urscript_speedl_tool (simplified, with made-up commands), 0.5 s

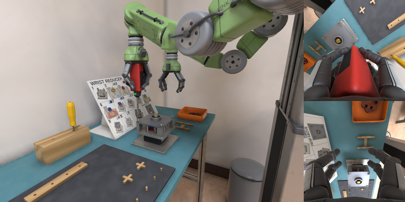R 101 157 846, 0 100 -1, 86 0 -51, 69, tips 19 -42 146, 18 43 147, -18 43 146, -18 -43 146. L -62 102 638, -2 100 -1, -93 -2 -37, 20, tips 19 17 146, 18 -19 146, -18 -17 146, -18 16 146. Base. Camera 350, 0 25 97, 100 2 0

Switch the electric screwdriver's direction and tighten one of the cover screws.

right: speedl(in_tool([0.000, 0.000, 0.000, 0.00, 0.00, 0.00]), a=5)
right: rq_move(115)
right: set_thumb([0.000, 0.000, 0.000])
right: set_index([0.000, 0.000, 0.000])
right: set_middle([0.000, 0.000, 0.000])
right: set_ring([0.000, 0.000, 0.000])
left: speedl(in_tool([0.002, 0.001, 0.017, 0.02, 0.00, 0.00]), a=5)
left: rq_move(243)
left: set_thumb([0.000, 0.000, 0.000])
left: set_index([0.000, 0.000, 0.000])
left: set_middle([0.000, 0.000, 0.000])
left: set_ring([0.000, 0.000, 0.000])
set_base([0.000, 0.000, 0.000])
